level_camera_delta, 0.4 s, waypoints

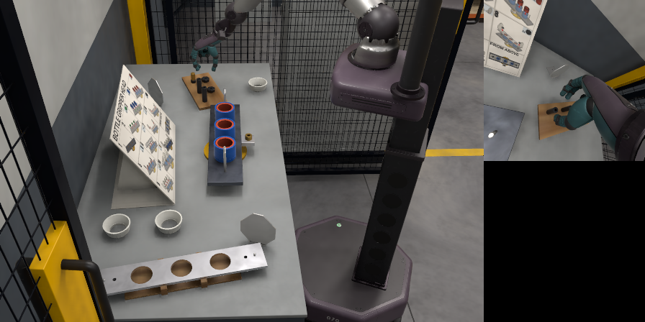R -131 850 1583, 1 100 -1, -98 1 21, 43, tips 15 17 125, 23 76 126, 6 76 125, -10 40 66, -22 39 60. Base. Camera 1033, 0 63 77, 100 0 0

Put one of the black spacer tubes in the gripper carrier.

R488569539500503501499t500500500i500500500m500500500r500500500l500500500 B500500500
